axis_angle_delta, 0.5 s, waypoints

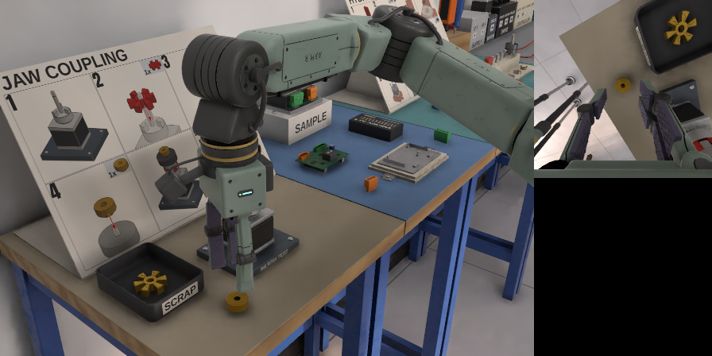R 458 355 918, 0 0 -100, 100 -9 0, 48. Camera -57 602 1322, 78 -44 -45, -50 -87 -1

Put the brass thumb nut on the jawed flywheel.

position: 0.0 0.0 -4.6; rotation: 0.49 -0.29 -0.82 0.1
